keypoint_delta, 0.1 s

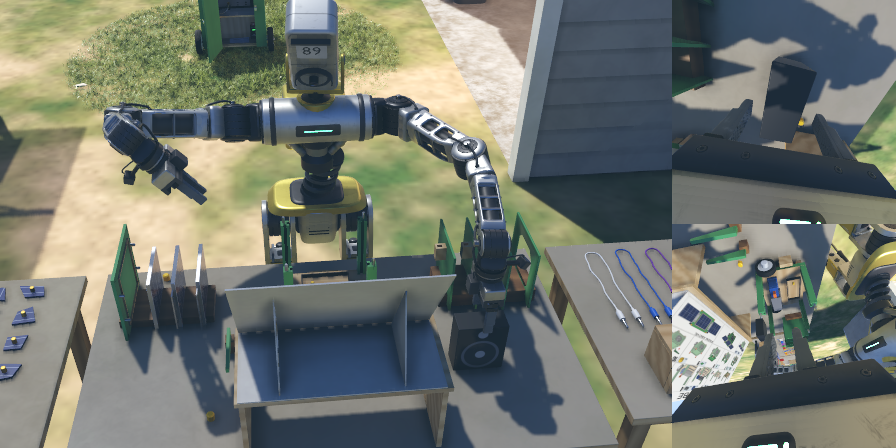R -306 922 1322, 63 77 11, -18 0 98, 24. L 337 1174 1199, 0 100 0, 10 0 -99, 84. Base. Camera 1334, 0 61 80, 100 0 0

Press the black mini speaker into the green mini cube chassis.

R500500500 L500528500 B500500500
